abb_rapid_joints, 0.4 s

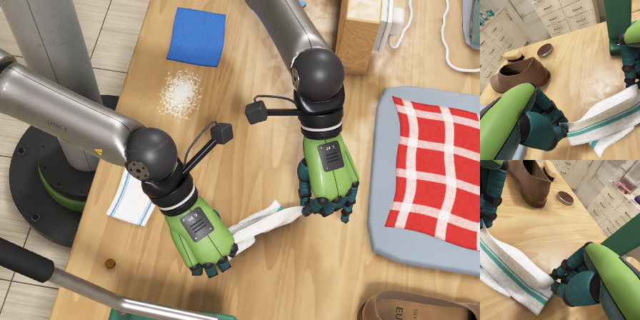R joints 75 -7 -83 32 56 -46 43, 750 89 916, 0 15 -99, 99 13 2, 0, tips 16 43 124, 26 53 126, 5 42 123, -12 47 121, -27 49 110. L joints 53 20 -25 60 36 -67 10, 747 238 939, 0 -16 -99, -100 6 -1, 0, tips 14 -41 123, 18 -52 126, 4 -42 122, -12 -47 122, -28 -89 109. Camera 1084 -68 1865, -43 23 -87, 45 89 2
T_ROB_R: MoveAbsJ [75.0,-7.2,-82.7,32.2,56.0,-46.5,43.0], vmax, fine, tool0;
T_ROB_R: g_MoveTo 0.0;
T_ROB_R: Set_thumb [16.0,43.0,123.7];
T_ROB_R: Set_index [26.4,52.6,126.4];
T_ROB_R: Set_middle [4.8,41.9,122.9];
T_ROB_R: Set_ring [-12.2,46.7,121.3];
T_ROB_R: Set_little [-27.3,49.0,109.7];
T_ROB_L: MoveAbsJ [52.9,20.1,-25.1,60.3,36.3,-67.4,10.0], vmax, fine, tool0;
T_ROB_L: g_MoveTo 0.0;
T_ROB_L: Set_thumb [14.4,-40.8,122.6];
T_ROB_L: Set_index [17.6,-51.6,125.8];
T_ROB_L: Set_middle [4.4,-41.6,122.5];
T_ROB_L: Set_ring [-12.1,-47.0,121.8];
T_ROB_L: Set_little [-27.8,-89.2,109.2];

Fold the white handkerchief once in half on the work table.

T_ROB_R: MoveAbsJ [76.1,-5.9,-82.3,35.2,55.6,-48.6,44.3], vmax, fine, tool0;
T_ROB_R: Set_thumb [16.5,57.7,117.8];
T_ROB_R: Set_index [20.1,37.0,120.7];
T_ROB_R: Set_middle [4.8,42.3,123.2];
T_ROB_R: Set_ring [-12.3,47.6,121.6];
T_ROB_R: Set_little [-27.2,49.4,109.7];
T_ROB_L: MoveAbsJ [53.7,20.4,-24.9,61.8,36.3,-69.4,10.6], vmax, fine, tool0;
T_ROB_L: Set_thumb [16.4,-52.8,118.1];
T_ROB_L: Set_index [19.3,-36.7,119.8];
T_ROB_L: Set_middle [4.3,-41.7,123.2];
T_ROB_L: Set_ring [-12.2,-48.0,121.9];
T_ROB_L: Set_little [-27.6,-89.8,108.7];
